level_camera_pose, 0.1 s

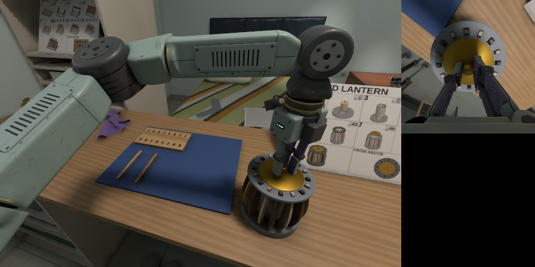R 183 306 307, 0 100 0, 92 0 40, 20. Base. Camera 1265, -1 57 82, 100 2 0
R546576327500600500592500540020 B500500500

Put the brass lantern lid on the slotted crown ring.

R546577327500600500592500540035
